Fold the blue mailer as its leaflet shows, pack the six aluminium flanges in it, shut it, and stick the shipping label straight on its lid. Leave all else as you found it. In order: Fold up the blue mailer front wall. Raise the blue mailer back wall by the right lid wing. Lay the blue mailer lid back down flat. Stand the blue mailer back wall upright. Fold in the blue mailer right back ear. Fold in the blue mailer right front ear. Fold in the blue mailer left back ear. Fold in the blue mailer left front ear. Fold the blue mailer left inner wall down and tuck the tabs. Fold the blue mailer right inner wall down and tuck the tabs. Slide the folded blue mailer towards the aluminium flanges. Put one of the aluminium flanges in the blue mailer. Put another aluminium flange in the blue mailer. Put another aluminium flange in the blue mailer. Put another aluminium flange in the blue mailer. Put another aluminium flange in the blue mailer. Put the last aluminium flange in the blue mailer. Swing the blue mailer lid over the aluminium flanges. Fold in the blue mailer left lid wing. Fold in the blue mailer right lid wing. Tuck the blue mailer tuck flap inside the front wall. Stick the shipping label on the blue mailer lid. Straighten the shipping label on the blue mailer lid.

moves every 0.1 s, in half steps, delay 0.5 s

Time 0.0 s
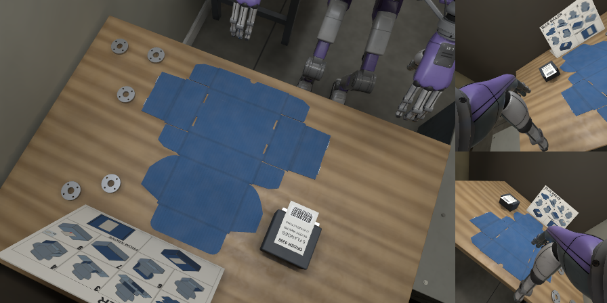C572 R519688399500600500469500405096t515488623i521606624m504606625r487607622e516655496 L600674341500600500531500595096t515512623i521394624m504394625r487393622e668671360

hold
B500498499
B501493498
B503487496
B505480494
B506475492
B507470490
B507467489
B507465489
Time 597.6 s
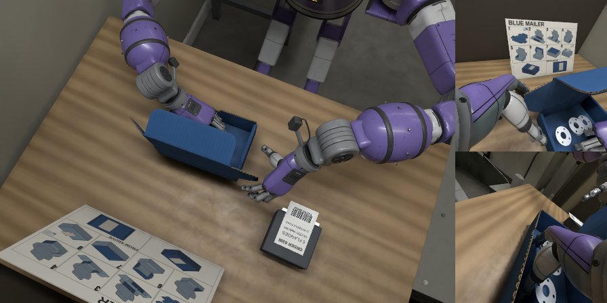C572 R486742350502600499591498459096t515488623i524605625m506606625r490540566e446696428 L520705305455580540542479588090t515506625i521401626m504401626r487400622e626667327

hold
hold
hold
hold
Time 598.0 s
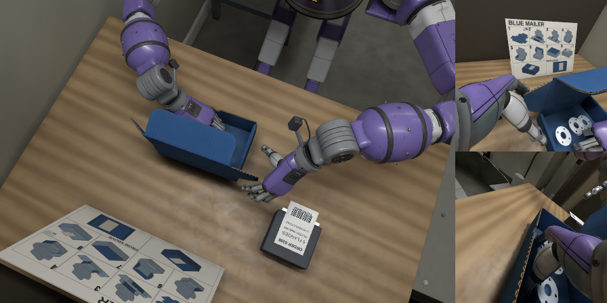C572 R486743350502600499591498459096t515488623i524605625m506606625r490540566e446696428 L520705305455580540542479588090t515506625i521401626m504401626r487400622e626667327

hold
R500502500
R500508500
R500510500
R500512500
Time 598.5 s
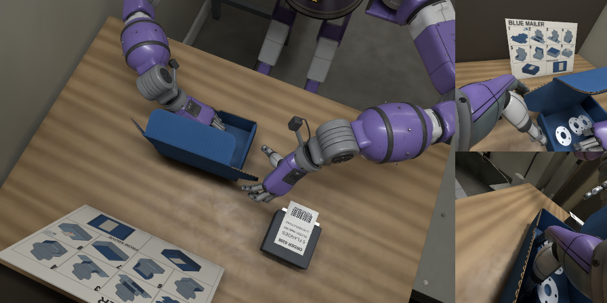C572 R486743350502600499591498459096t515488623i524605625m506606625r490540566e446696428 L520705305455580540542479588090t515506625i521401626m504401626r487400622e626667327

R500514500502500502500m500501500
R500514502
R500516502
Rt499501500m499501501
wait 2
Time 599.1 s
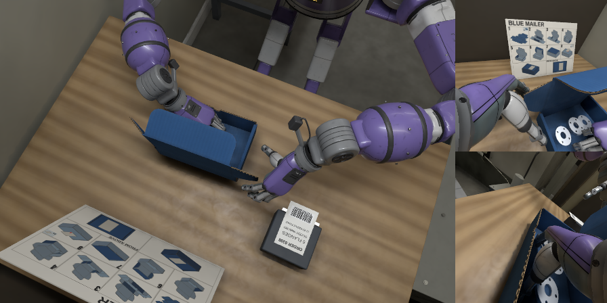C572 R486743349502600498591497459096t515487623i524605625m507606625r490540566e446697428 L520705305455580540542480588090t515506625i521401626m504401626r487400622e626667327

Rt499502501 L504500506
L508500514
R500516502 L512498522
Rm499501502 L514500528500498502500
L512502532498496502500
L510502534498496502500
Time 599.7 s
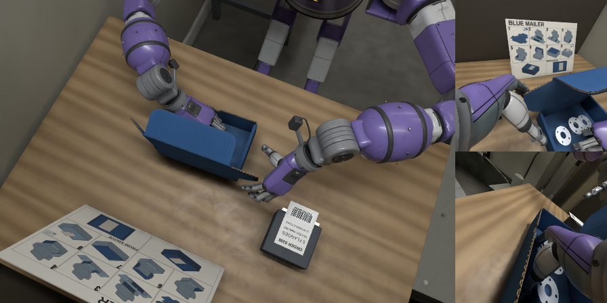C572 R486744349502600498591497459096t515487623i524605625m507606625r490540566e446697429 L520705305455580540542480588090t515506625i521401626m504401626r487400622e626667327

Rt500503500m499502501 L506504536498494502500
L504506536498494504500
L498506534498494504500i500500499
Rt499503501 L490504534496494504500m500501500
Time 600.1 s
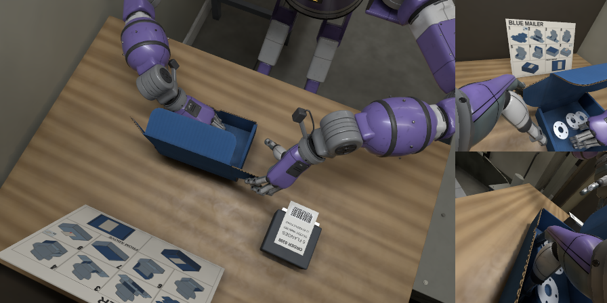C572 R486743349502600498591497459096t515487623i524605625m506606625r490540566e446697429 L523705310455580540542480589090t515506625i521401626m504401626r487400622e629667328

R502518500 L480500530496494504500e486500494
L474498526496494506500
L474500520498492504500m501502500
R500516500t500504501 L476500516498494504500i500501501m501503500
